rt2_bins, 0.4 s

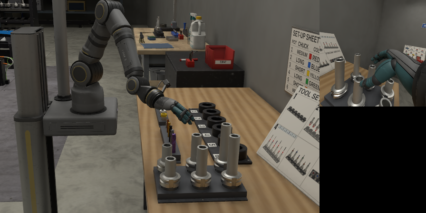R 406 -390 202, 70 -20 -68, 10 -92 38, 66, tips 13 0 105, 20 78 106, 5 79 105. Base. Camera 211 -1543 616, 9 95 -30, 100 -9 2

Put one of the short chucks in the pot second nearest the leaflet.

0 123 128 105 149 77 125 47 128 128 128 128 128 128 128 128 128 128 128 128
